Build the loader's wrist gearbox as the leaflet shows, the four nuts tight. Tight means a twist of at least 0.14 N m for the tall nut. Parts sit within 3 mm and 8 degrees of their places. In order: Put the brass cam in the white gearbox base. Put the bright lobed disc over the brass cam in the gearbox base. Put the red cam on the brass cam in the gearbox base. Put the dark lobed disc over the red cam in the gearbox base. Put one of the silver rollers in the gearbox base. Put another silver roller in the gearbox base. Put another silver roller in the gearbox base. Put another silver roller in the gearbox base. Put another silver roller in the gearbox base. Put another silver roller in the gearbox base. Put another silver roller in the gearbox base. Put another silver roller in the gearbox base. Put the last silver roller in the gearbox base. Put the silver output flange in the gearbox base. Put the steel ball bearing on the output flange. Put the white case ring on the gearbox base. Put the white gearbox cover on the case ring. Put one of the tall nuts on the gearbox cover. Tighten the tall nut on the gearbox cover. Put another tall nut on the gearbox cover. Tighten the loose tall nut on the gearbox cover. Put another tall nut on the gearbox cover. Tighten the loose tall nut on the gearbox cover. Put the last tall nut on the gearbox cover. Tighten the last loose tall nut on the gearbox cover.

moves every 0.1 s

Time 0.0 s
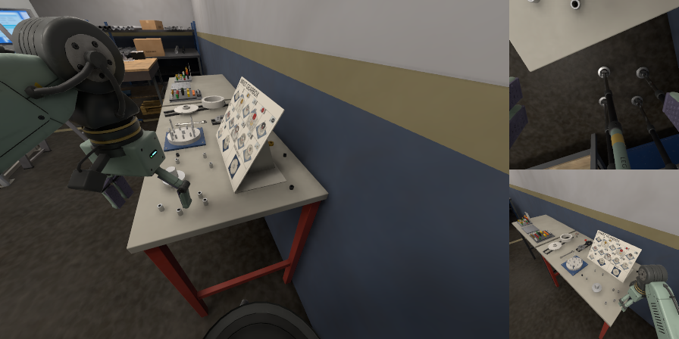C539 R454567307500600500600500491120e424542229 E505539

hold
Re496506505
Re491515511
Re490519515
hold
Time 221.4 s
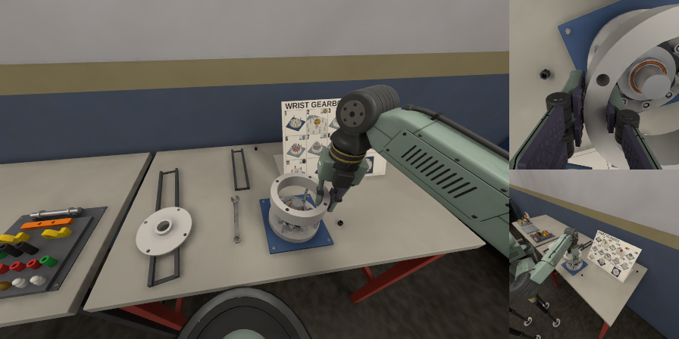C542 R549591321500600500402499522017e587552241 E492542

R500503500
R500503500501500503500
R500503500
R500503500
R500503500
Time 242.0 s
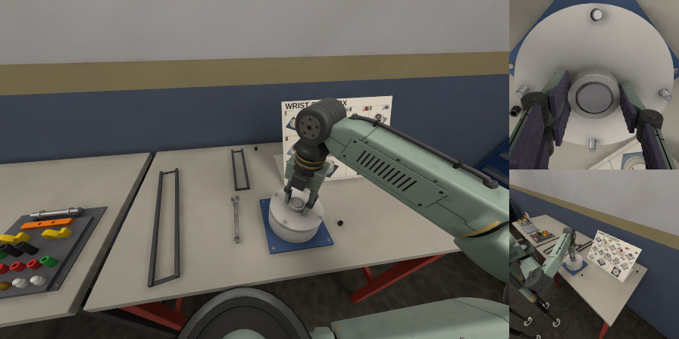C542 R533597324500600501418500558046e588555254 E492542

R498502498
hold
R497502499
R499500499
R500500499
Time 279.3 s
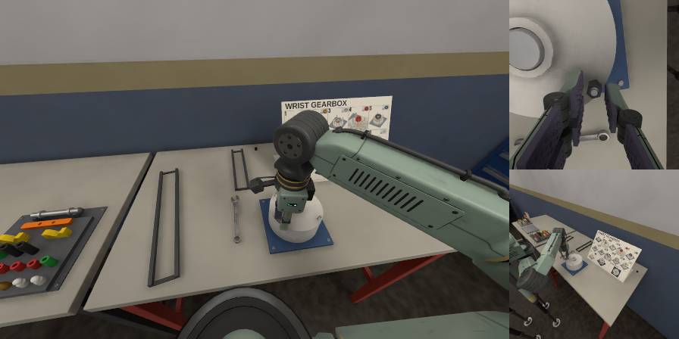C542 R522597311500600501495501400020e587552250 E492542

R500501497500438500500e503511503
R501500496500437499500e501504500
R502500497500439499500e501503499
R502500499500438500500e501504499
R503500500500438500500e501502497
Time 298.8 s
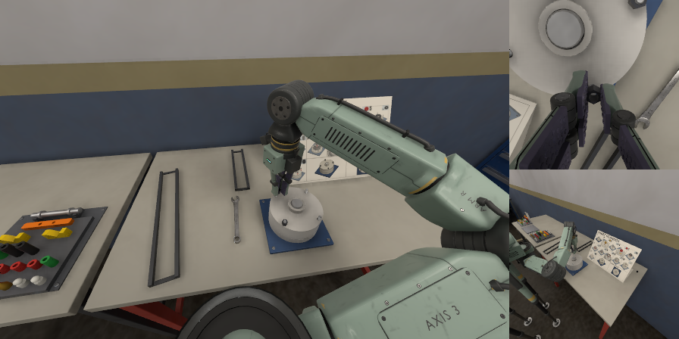C542 R520592333500600500415500447011e584555273 E492542

R498503506
R498503505
R499504502
R499505500
R500505499
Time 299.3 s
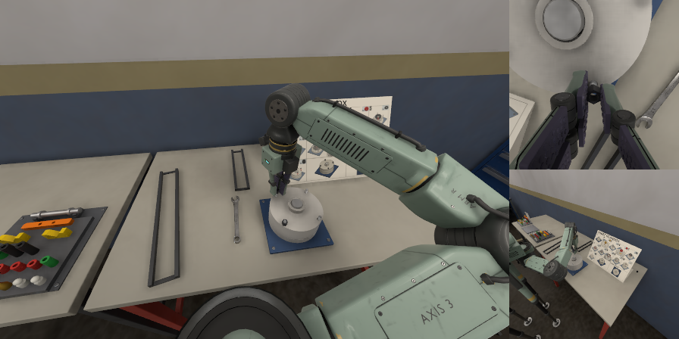C542 R519594335500600501415500447011e583556275 E492542

R500505500
R500505501
R500505501e500499499
R500505501
R500505501
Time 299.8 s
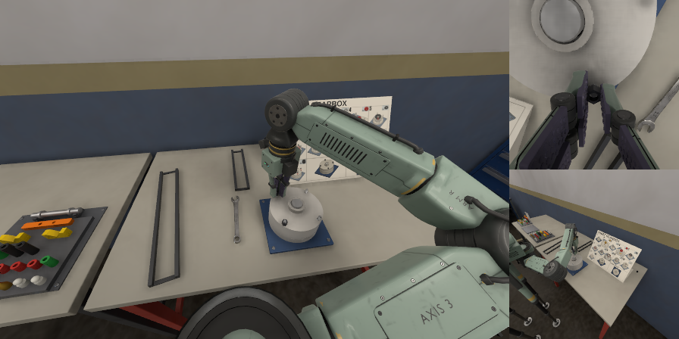C542 R519596335500600500415500447011e584556275 E492542

hold
R500500500500500500500
R500501501
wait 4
R500501501501518500500
R500501502500538500500e498484493
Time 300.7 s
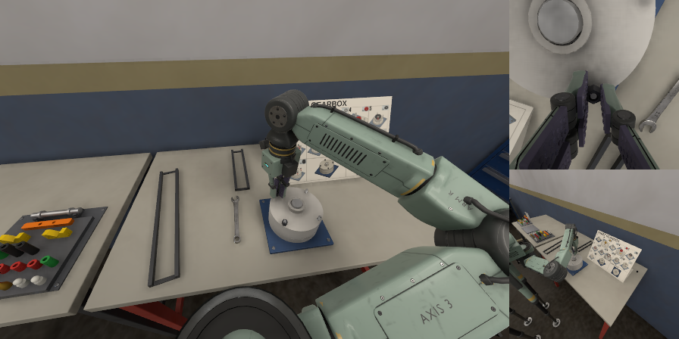C542 R519597335500600500414500448011e584556275 E492542

R500501502500552500500e496475489
R501501502501560500500e494471486
R501501502501563500500e495479489
R501501501500563500500e497489494
R502501501500564500500e500499499
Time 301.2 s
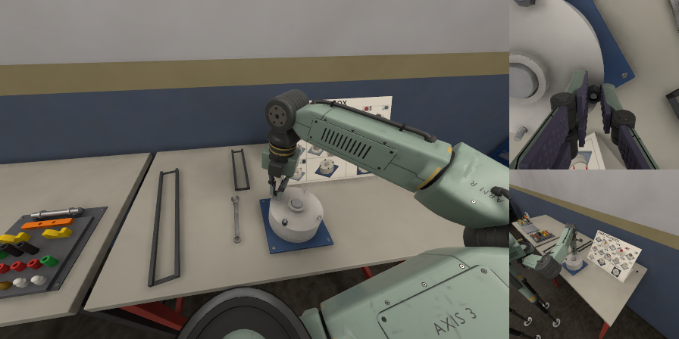C542 R519597335500600500409500542011e582545270 E492542

R502501501500563500500e502504501
R502501501500564500500e500499499
R501501500500565500500e500501500
R501501500500564500500
R501501500500563500500e499498499
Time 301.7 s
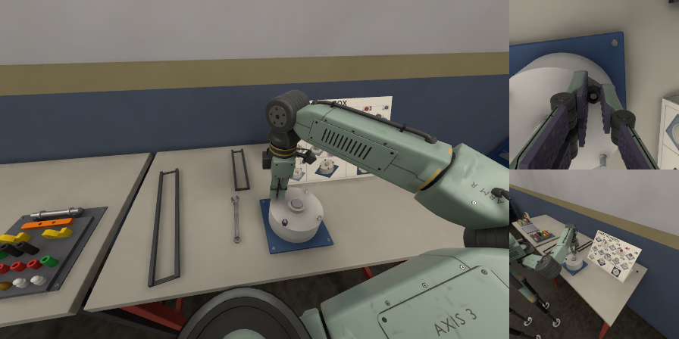C542 R519597335500600500509500600011e582545269 E492542

R500501500500563500500e501503502
R500501500500563500500e501504503
R500502500500564500500e500501501
R500502500500562500500e500501500
R500502500500562500500e500499499
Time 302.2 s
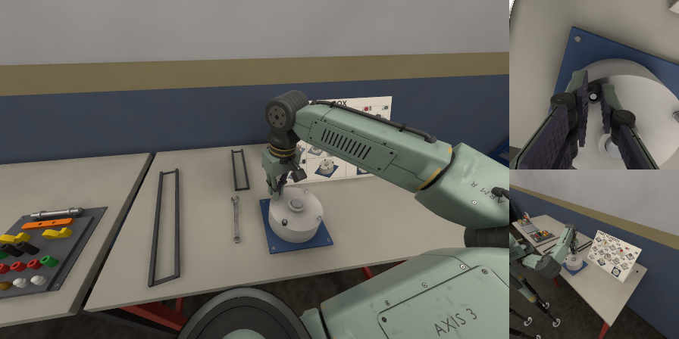C542 R520597335500600501593500536011e582545270 E492542

R500501500500564501500e500501500
R500501500500564501500e500500499
R500502500500564501500e500500499
R500502501500562500500e501503502
R500502501500562500500e502505502
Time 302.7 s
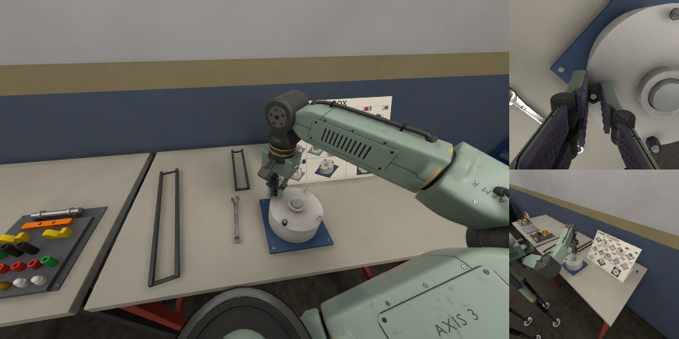C542 R520597335500600500572500431011e582545270 E492542

R500502500500563501500e500500499
R500502500501563501500e501501498
R500502500500563500500
R500502501500559500500
R500502501500539500500
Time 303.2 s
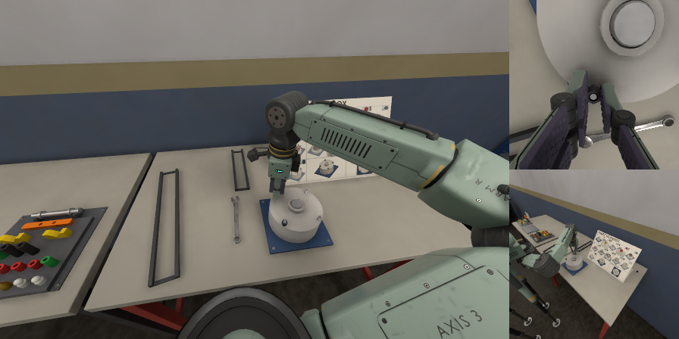C542 R519598335500600500471500404011e580542268 E492542

R500501501500515500500
hold
hold
R500500500500500500500
hold
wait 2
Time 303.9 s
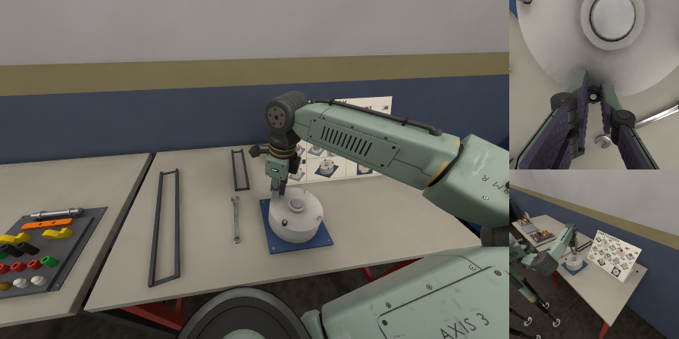C542 R519597334500600500458500409011e580540267 E492542

R500501501500481500514
R500502502500461500510
R500502501500448500500e508526511
R499500500500441500500
R499500498500438500500
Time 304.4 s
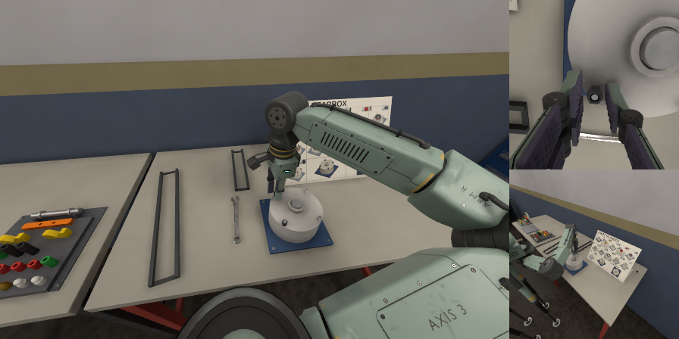C542 R519598335500600500535500406021e583550272 E492542

R500500498500439500500e503516506
R501501498500439499500e501506502
R501500499500439499500e500497498
R501500499500439500500e501502499
R502500499500438500500e501500497
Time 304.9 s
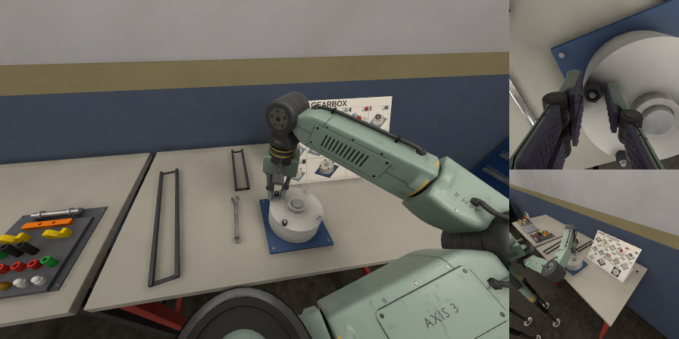C542 R520598334500600500599500489021e584555273 E492542

R502500499500437500500e500496496
R503500500500439499500e500499499
R503500501500439500500e500498498
R502500502500437500500e500501500
R501500502500437500500e500500500
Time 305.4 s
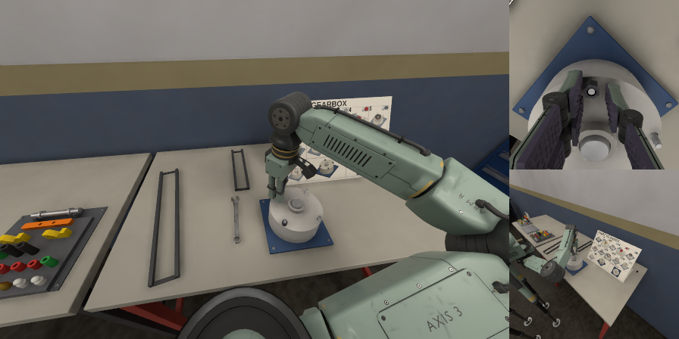C542 R521598334500600500554500584021e584554272 E492542

R500500503500438500500e499499502
R500500503500439500500e500501502
R500500503500438500500e499497501
R500500502500438500500e500504504
R499500502501438499500e499500503
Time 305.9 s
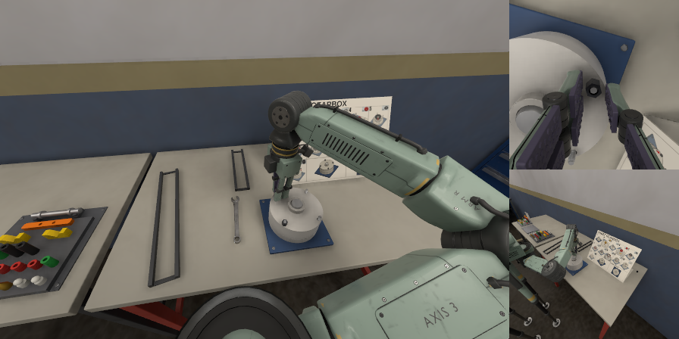C542 R521598336500600500450500587021e584555273 E492542

R498501502501437500500e499503504
R498501502500437500500e499499502
R497500501500438500500e499499502
R497500500500438500500e499499502
R497500499500437500500e500508506
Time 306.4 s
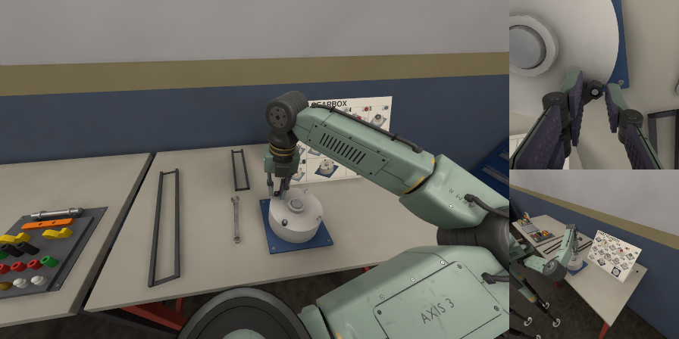C542 R520598336500600500400500494021e583555275 E492542

R498500499500442500500
R498500500500462500500
R499500500500485500500
hold
hold
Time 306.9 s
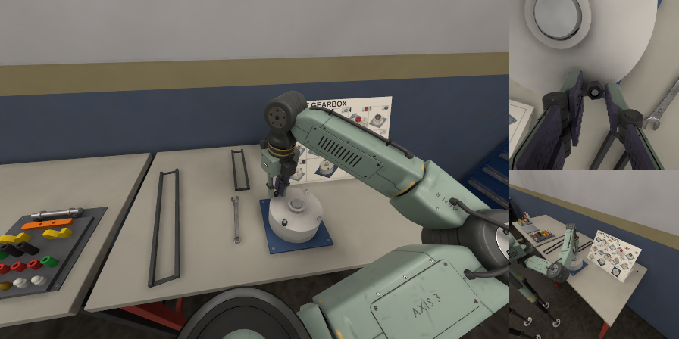C542 R519598336500600500413500451021e584561278 E492542

R501500500500519500479e499488494
R502500501500538500500
R503499500500553500500e498476487
R503499500500559500500e497474486
R504499500500561500500e495471485
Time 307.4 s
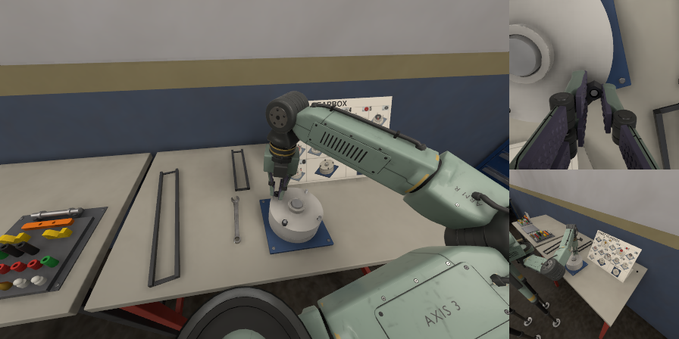C542 R520598336500600500403500525012e583552273 E492542

R504499500500562500500e495476487
R503499499500563499500e497487493
R503499499500562499500e500497496
R503499498500562500500e499496496
R502499498500562500500e501499497
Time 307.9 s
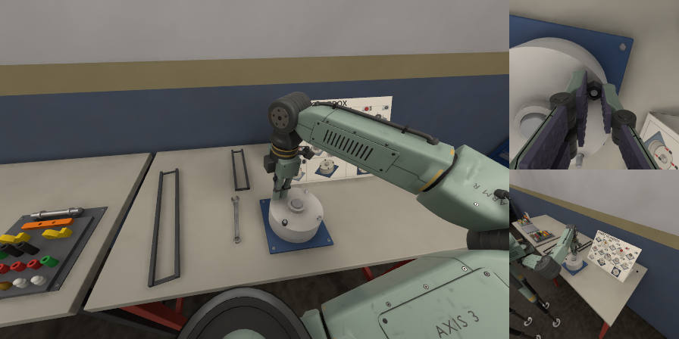C542 R521598335500600500480500598012e582546269 E492542

R501499498500563500500e501501499
R501499498500562500500e500500498
R500499498500562500500e500500499
R499498498500562500500e498495498
R498498498500563500500e499497500
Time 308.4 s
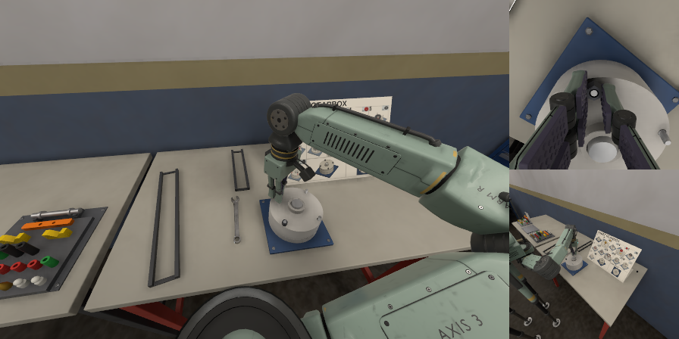C542 R520598334500600500578500562012e582545268 E492542

R498498499500563500500e500501501
R498499499500562500500e499500502
R498499500500563500500e499500502
R498498501500563500500e500503505
R498498501500561500500e500503505
